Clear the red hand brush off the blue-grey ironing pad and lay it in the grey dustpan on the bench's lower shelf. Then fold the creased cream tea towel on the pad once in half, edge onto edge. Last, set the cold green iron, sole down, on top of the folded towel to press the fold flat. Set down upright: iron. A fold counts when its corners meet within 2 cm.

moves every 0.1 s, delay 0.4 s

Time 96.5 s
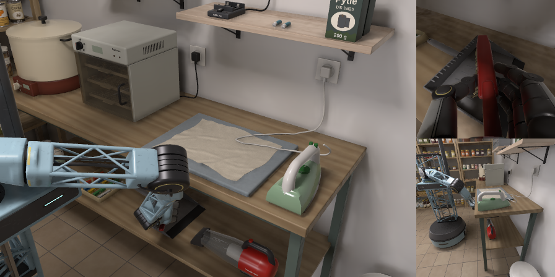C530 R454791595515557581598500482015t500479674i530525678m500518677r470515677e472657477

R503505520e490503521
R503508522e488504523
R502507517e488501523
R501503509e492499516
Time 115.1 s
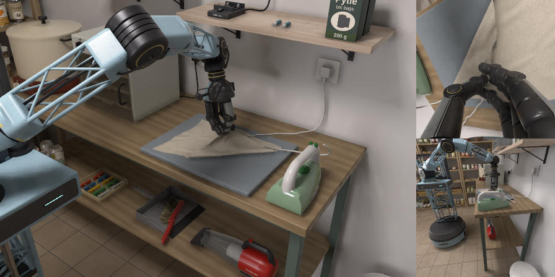C530 R514673569517596479440527576000t500494676i530494673m500516680r470493674e458567483

R465508524500496499500
R467507519
R471505516500499500500
R477504513
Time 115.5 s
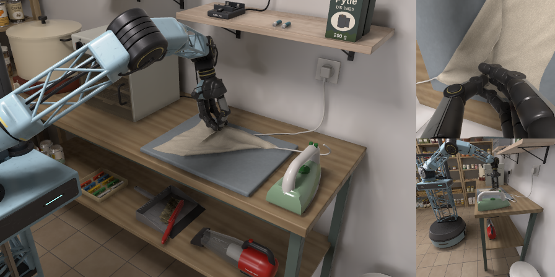C530 R508675582523596482425529559000t500495676i530494673m500516680r470492674e456570491

R482503510e496503508
R490502505e499503503
Re500502501
hold
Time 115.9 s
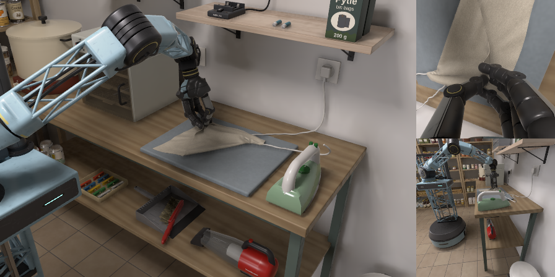C530 R494678590524595482423530556000t500495676i530494673m500516680r470492674e452570498

hold
R489500506500499500500
R479500513500498500500
R472499516500497500500
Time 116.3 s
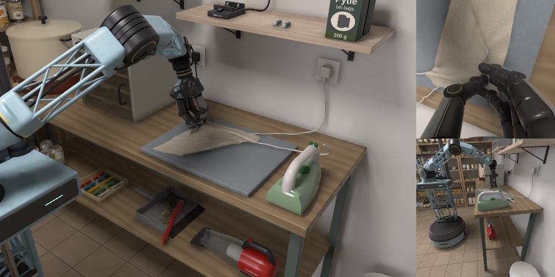C530 R490679593525595482423530556000t500495676i530494673m500516680r470492674e451571500

R473499512500496500500
R475499508500496500500
R480499505500497500500e497497503
R488500502e499499501
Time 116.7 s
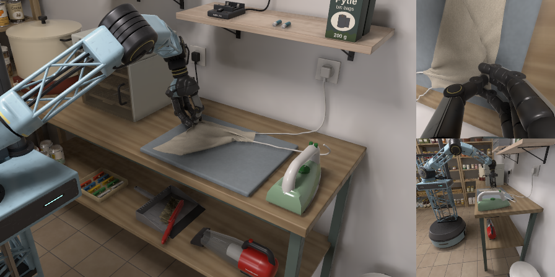C530 R484679597525595482422530554000t500495676i530494673m500517680r470492674e449570502

hold
R500500500
hold
hold
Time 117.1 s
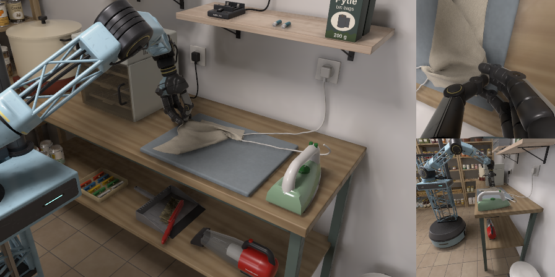C530 R475679600526595484419531550000t500495676i530494673m500517680r470492674e446569505

R500500500502500503500
R500501500504499505500
R501501499504499506500
R500501499504500507500
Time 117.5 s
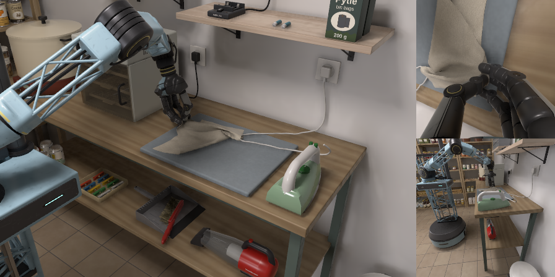C530 R475679600526595484419530550000t500495676i530494673m500517680r470492674e446569505

R500501500504500506500
R501501499504500505500
hold
hold
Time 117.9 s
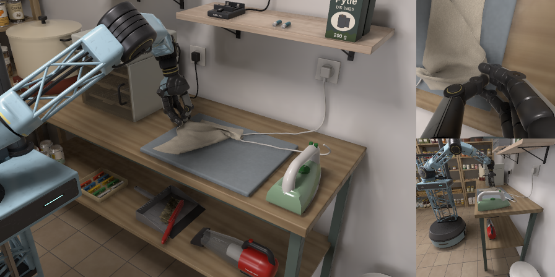C530 R474680601519597488417523551000t500495676i530494673m500517680r470492674e449569502

hold
hold
Rt500514492i500503501m500482493r500503501
Rt500499497i500514503m500492495r500515503
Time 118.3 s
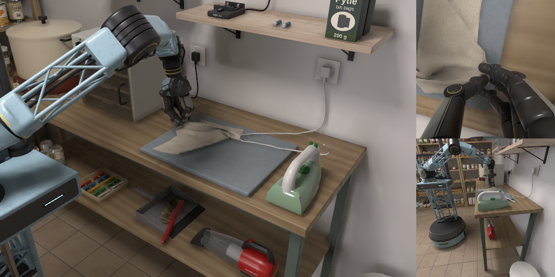C530 R474680601514599492416516552000t500496675i530494673m500517681r470492674e452570498

Rt500482500i500527504m500504497r500522503
Rt500477501i500522503m500508498r500527503
Rt500476502i500517502m500510499r500520502
Rt500487501i500511501m500507500r500514501
Rm500502500r500507501
Rt500499500
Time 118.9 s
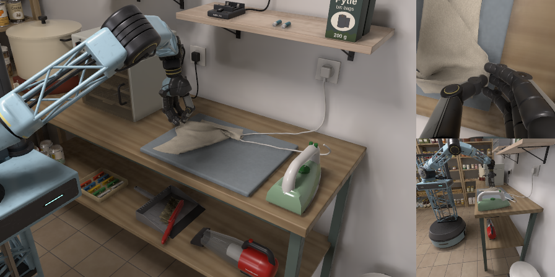C530 R474680601513599492416516552005t500489674i530511677m500517678r470508676e452570498

hold
hold
R501490498504501499500
R503480496509502498500
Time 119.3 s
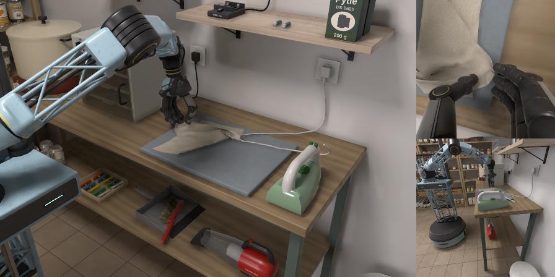C530 R474680601514599492416516552030t500472676i530524678m500526678r470525678e452570498

R511472490513502498500e505475462
R521474484514502498500e509477454
R534483477512502498500e511483453
R542492472510501498500e513491456
R546497469508500499500e514498458
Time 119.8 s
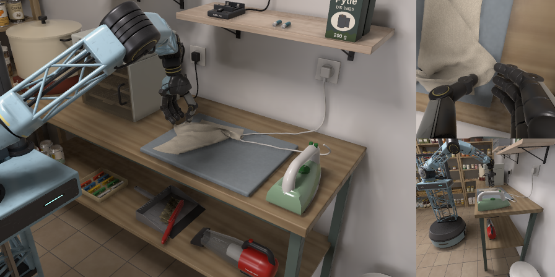C530 R475677600515599498417514554030t500472676i530525678m500525678r470525678e452566494

R547498469507500499500e513501460
R546497470508501498500e512502461
R546498470508501498500e512504462
R546499469507501498500e512507463
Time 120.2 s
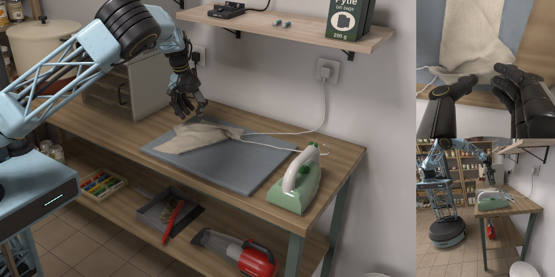C530 R485669593518598512419508557030t500472676i530525678m500525678r470525678e456559476

R547501470507501498500e511509465
R547503473506501498500e511513470
R547506476505500498500
R545509480505500497500
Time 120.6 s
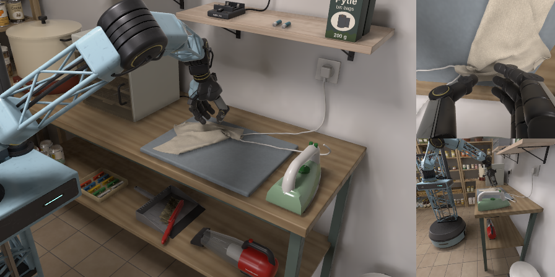C530 R507668580521595524419503559030t500472676i530525678m500525678r470525678e461560460

R541509482504500497500
R534510484503500497500
R528512488503500498500
R517516493
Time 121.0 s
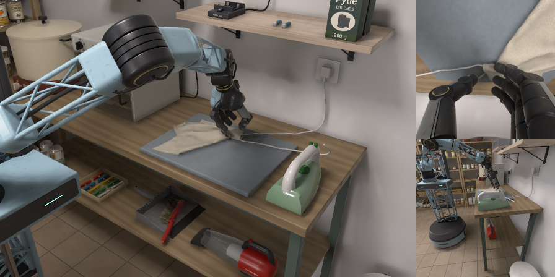C530 R526669568523592532420500560030t500472676i530525678m500525678r470525678e466566447

R507516497e505511498
R500511500500500499500e503506500
R500504500
hold
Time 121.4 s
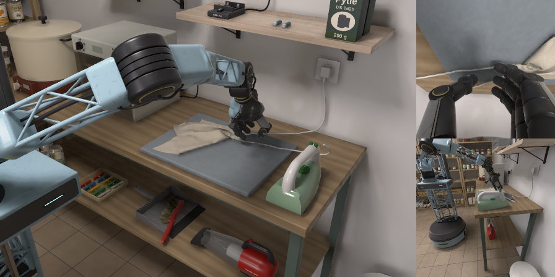C530 R541674562526590536420500559030t500472676i530525678m500525678r470525678e470573442

hold
hold
R499501499
R499503499
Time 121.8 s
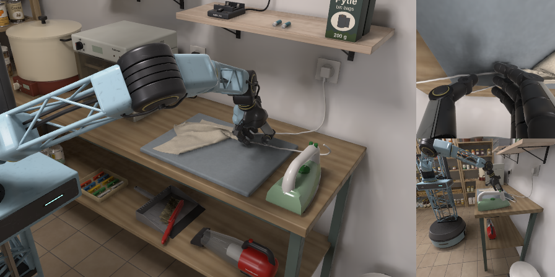C530 R543679561527589537420500559030t500472676i530525678m500525678r470525678e471576441

R500505500
R500505500
R500505500
R500499499
R500499499
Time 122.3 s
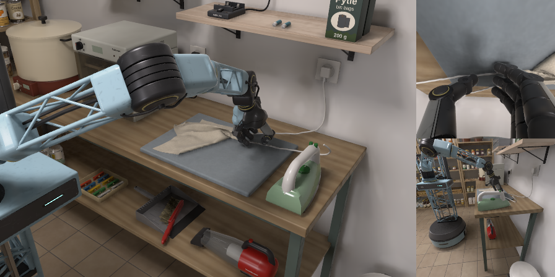C530 R543679561527589537420500559030t500472676i530525678m500525678r470525678e471576441

hold
hold
hold
hold
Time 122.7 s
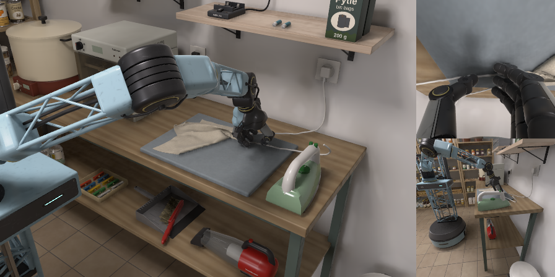C530 R543680561527589537420500559030t500472676i530525678m500525678r470525678e471577442

R507499508
R514499516500501500500
R517500521
R516499520
R516499519
